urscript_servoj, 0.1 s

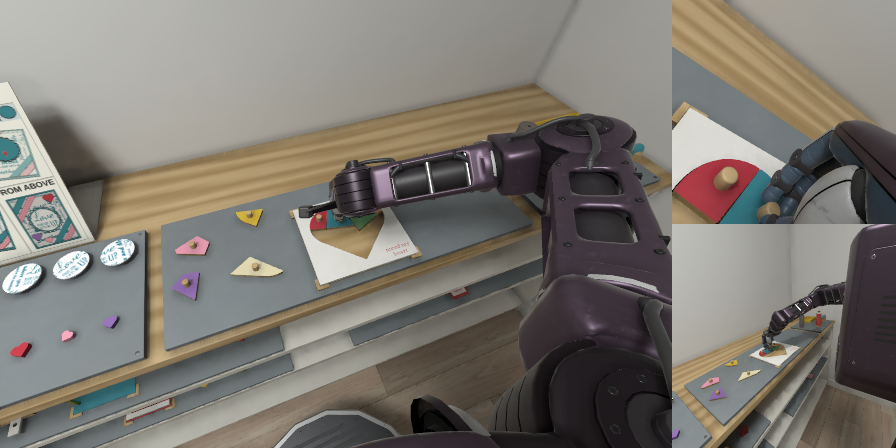R joints 83 53 -105 119 34 -73 96, 497 -186 37, 5 0 -100, 96 -26 5, 4, tips 13 29 104, 20 48 105, 5 45 105, -8 35 48, -18 34 44. Torso joints 631. Base. Head -22 52. Camera 121 -30 525, 57 -23 -79, -37 -93 0
servoj([1.4463, 0.9309, -1.8359, 2.0819, 0.5953, -1.2780, 1.6807])
rq_move(242)
set_thumb([0.013, 0.029, 0.104])
set_index([0.020, 0.048, 0.105])
set_middle([0.005, 0.045, 0.105])
set_ring([-0.008, 0.035, 0.048])
set_little([-0.018, 0.034, 0.044])
set_torso([0.631])
set_base([0.000, 0.000, 0.0000])
set_head([-0.3827, 0.9078])

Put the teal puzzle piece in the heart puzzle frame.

servoj([1.4464, 0.9307, -1.8357, 2.0841, 0.5952, -1.2804, 1.6820])
rq_move(255)
set_thumb([0.012, 0.031, 0.103])
set_index([0.020, 0.046, 0.105])
set_middle([0.005, 0.044, 0.105])
set_ring([-0.008, 0.035, 0.049])
